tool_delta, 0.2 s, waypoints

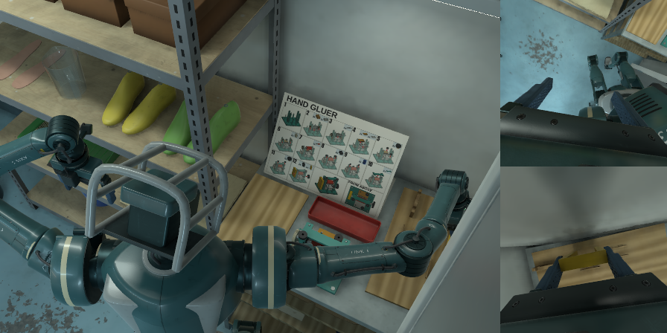R 580 1288 767, 31 94 -15, -45 0 -89, 74. L -410 989 710, 0 100 0, 93 0 -36, 110. Base. Camera 1421, -2 79 62, 100 2 0

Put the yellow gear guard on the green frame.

R497499493500500500490 L500500500 B500500500
